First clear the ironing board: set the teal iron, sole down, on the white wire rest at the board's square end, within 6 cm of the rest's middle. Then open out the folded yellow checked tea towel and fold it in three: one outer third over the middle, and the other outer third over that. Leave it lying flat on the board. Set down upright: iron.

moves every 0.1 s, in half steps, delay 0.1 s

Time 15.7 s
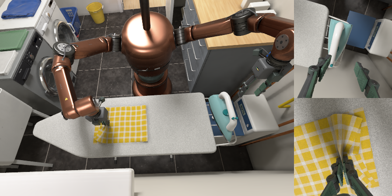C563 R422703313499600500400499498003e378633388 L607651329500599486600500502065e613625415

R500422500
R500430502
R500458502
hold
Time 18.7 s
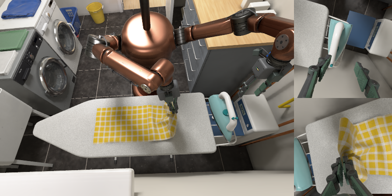C563 R527678319526593475403524491003e436622379 L607651329500599486600500502065e613625415

R612608503495498494500
R590588503
R564566501
R536538501
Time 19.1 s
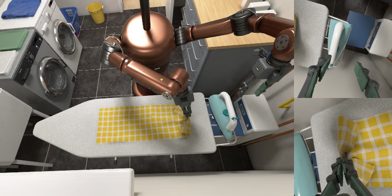C563 R545695320528592473404526490003e449630376 L607651329500599486600500502065e613625415

hold
R504506500
hold
hold
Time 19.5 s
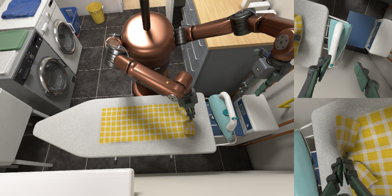C563 R548698320529592472404527489003e450631375 L607651329500599486600500502065e613625415

hold
hold
R500494500498500500510
R502490500498500500517
R500482502
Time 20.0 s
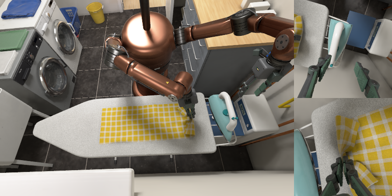C563 R548698320529591472404527489006e450631375 L607651329500599486600500502065e613625415

R487478507500500500510
R442478521e439464509
R397488534500500500493e391450513
R381520536e379460508
